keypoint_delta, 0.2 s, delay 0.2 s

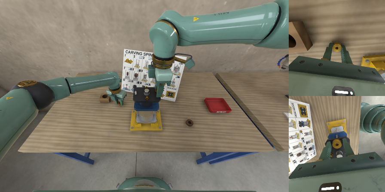R 59 286 289, 0 100 0, 6 0 -100, 37. L -171 529 410, 0 100 0, 94 0 -35, 27. Base. Head 0 48. Camera 545, 0 74 67, 100 0 0

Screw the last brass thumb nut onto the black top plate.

R500500501457500475543499523 L500500500475501509525501490 B500500500
